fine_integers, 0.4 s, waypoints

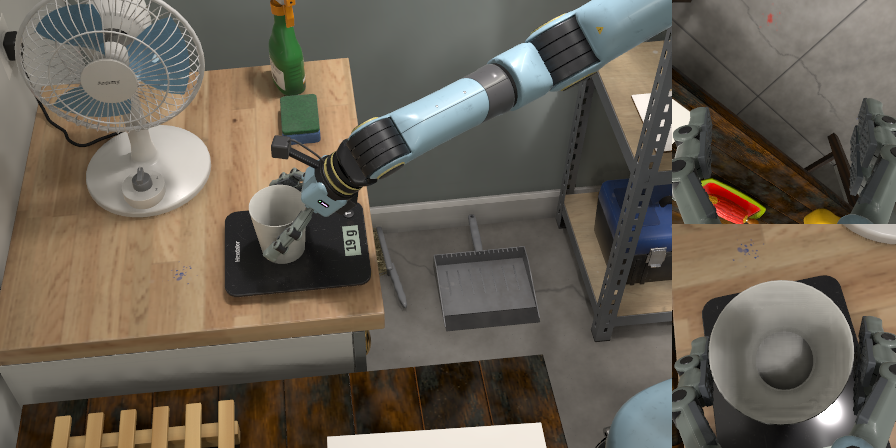R 534 -694 70, 39 -58 -72, -82 -57 0, 104. L 615 241 181, 0 0 -100, 0 100 0, 104. Camera 1148 27 1115, -48 -46 -75, -65 76 -5
53437,-69361,7023,23225,-12210,9362,10389,61520,24090,18122,8,-31407,-4,10400

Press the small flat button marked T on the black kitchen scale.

48203,-64015,7059,23571,-12037,9260,6388,61496,24080,18125,4,-31412,1,10400
